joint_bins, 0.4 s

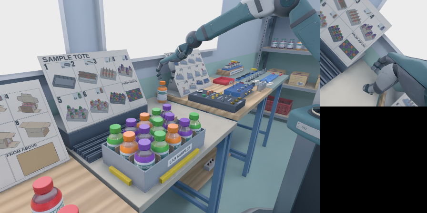R joints 59 33 86 19 0, 422 -575 173, 5 -8 -100, 51 -86 10, 51, tips 15 14 125, 21 80 126, 4 80 126. Torso joints 610. Base. Camera 888 293 412, -42 -83 -37, -90 44 3

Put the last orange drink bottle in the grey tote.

146 159 76 149 128 134 128 128 128 128 128 128 128 128 128 128 128 128 128
